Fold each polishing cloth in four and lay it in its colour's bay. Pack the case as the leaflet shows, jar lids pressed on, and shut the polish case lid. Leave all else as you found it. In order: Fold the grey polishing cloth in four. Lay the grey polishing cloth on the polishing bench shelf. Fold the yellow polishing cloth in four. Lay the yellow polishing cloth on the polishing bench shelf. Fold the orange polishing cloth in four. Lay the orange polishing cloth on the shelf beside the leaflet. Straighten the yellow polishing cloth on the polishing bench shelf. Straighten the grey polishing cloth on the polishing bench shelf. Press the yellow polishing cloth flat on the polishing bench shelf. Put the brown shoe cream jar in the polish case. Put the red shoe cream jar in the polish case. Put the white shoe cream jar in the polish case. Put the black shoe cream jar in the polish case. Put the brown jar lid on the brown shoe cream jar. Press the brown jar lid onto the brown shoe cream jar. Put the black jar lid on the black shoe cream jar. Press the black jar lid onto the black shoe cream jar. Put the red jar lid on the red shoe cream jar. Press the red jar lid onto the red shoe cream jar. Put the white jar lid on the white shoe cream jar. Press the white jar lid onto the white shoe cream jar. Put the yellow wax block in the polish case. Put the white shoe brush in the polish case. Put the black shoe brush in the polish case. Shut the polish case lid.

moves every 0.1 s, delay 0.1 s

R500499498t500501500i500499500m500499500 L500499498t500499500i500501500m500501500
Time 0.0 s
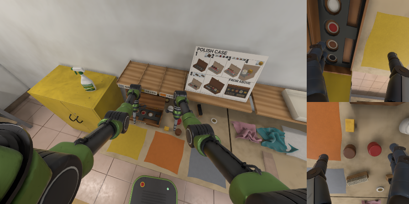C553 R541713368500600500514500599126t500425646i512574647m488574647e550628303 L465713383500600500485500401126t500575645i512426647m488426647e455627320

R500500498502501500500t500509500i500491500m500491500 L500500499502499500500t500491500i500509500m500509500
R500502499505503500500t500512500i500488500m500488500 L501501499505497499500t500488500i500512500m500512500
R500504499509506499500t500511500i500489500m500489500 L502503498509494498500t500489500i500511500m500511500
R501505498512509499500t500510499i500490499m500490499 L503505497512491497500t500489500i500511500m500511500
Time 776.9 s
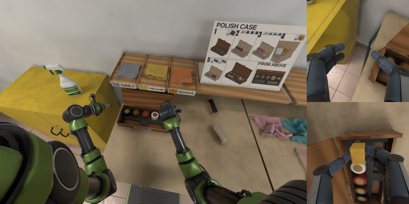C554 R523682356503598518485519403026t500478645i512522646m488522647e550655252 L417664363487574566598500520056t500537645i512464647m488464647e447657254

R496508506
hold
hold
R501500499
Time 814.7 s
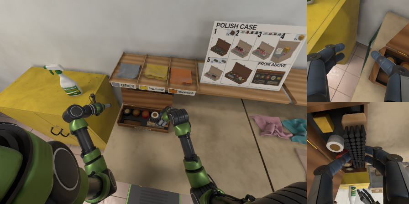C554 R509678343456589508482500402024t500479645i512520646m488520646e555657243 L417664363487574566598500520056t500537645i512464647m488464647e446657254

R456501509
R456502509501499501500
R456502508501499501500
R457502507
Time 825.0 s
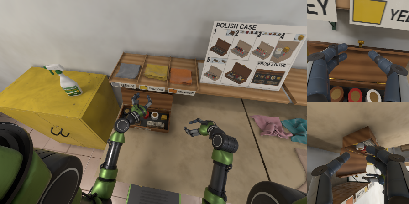C554 R555668328442570542441500419033t500474646i512525647m488525647e550654212 L486647370513510599599500487044t500532645i512470647m488470647e445655233

hold
hold
hold
hold
L500499502501500502500t500499500i500501500m500501500
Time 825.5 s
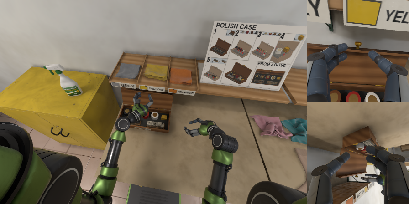C554 R555668328442570542441500419033t500474646i512525647m488525647e550654212 L487647371515508599599500485044t500532645i512470647m488470647e445656235

L501499504501500505500t500495499i500504499m500504499
L502498507501500508500t500497500i500503500m500503500
L503498510501501510500t500497500
L503498511502501511500t500493498i500506499m500506499
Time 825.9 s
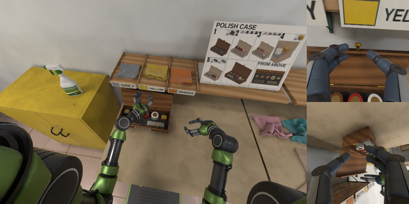C554 R555668328442570542441500419033t500474646i512525647m488525647e550654212 L488647372515508599599506485039t500528645i512473646m488472646e446656236

L502498512501501511500t500499500i500501500m500501500
L502498512501501510500t500494499i500505499m500505499
L503499513501501508500t500502502i500499501m500499501
L503500515501500506500t500501501
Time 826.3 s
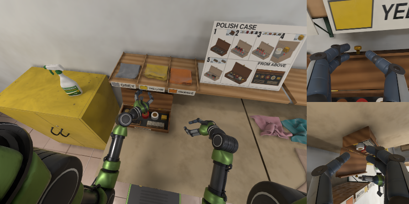C554 R555668328442570542441500419033t500474646i512525647m488525647e550654212 L489646377515508599597518484031t500524644i512476646m488476646e447657241

L503500516501500505500t500503501
L503501517
L503501517500500503500
L502501514
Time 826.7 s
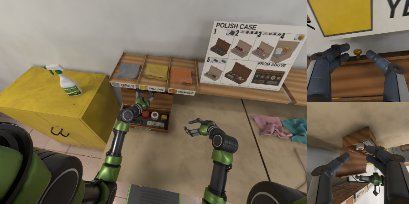C554 R555668328442570542441500419033t500474646i512525647m488525647e550654212 L490647382515508599596523484034t500526646i512475647m488475647e448657247

R500499499 L501501510
L500501505
L500500502
hold
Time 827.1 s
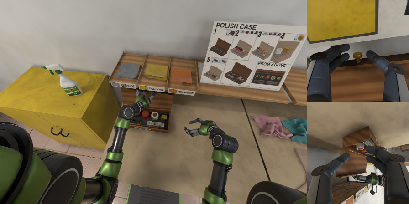C554 R555668328442570542441500419033t500474646i512525647m488525647e550654212 L490647386514509599596524484035t500527646i512475647m488475647e448657251

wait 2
Lt500491500i500509500m500509500
Lt500498500i500502500m500502500
Lt500494499i500505499m500505499
Lt500495500i500506500m500506500
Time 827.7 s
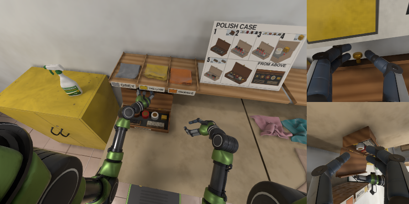C554 R555668328442570542441500419033t500474646i512525647m488525647e550654212 L490647386514509599596524484026t500522646i512479647m488479647e449657251

Lt500495500i500505500m500505500
Lt500496500i500505500m500505500
Li500502499m500502499
Lt500494498i500505498m500505498
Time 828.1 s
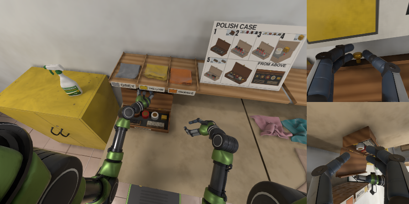C554 R555668328442570542441500419033t500474646i512525647m488525647e550654212 L490647386514509599596524484018t500518645i512483647m488483647e449657251

Lt500491497i500506498m500507498
Lt500495498i500503499m500504499
Lm500505499
Lt500496498i500501500m500506498
Lm500507498
Lt500495499
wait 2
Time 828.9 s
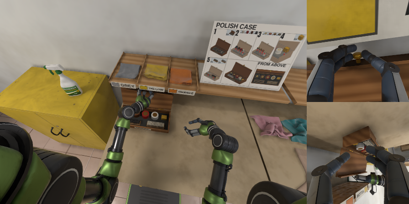C554 R555668328442570542441500419033t500474646i512525647m488525647e550654212 L490647386514509599596524484012t500516645i512490645m488484647e448657251

L499499496t500494498i500501500m500507498
L499499493t500493498m500508498
L498498488i500502499
L498497484m500509497
L496497479t500493497
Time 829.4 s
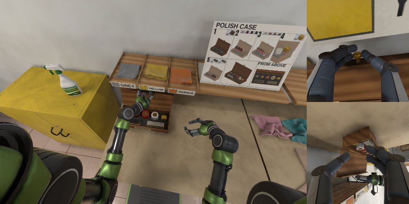C554 R555668328442570542441500419033t500474646i512525647m488525647e550654212 L490647384514509599596524484011t500515645i512491645m488483647e448657249

L495498475t500492497i500502500m500511496
L495499471i500501500
L494500469i500501500
L495502468
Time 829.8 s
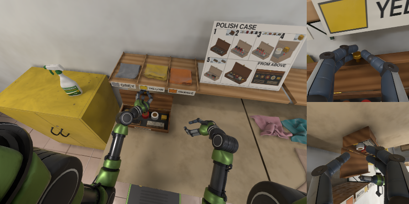C554 R555668328442570542441500419033t500474646i512525647m488525647e550654212 L489646376514509599596524484010t500515645i512492644m488483647e447657243

L495504468t500493497
L495506468t500494498m500510497
L495507468m500509497
L495509470i500499500
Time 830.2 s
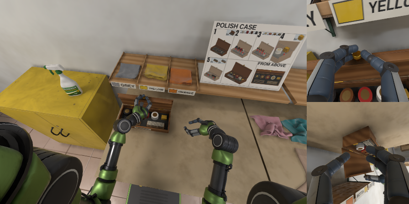C554 R555668328442570542441500419033t500474646i512525647m488525647e550654212 L487648366515509599596524484009t500514645i512492644m488483647e444655232

L496510472t500495498
L496510475m500510497
L497511478
L497510482m500510496
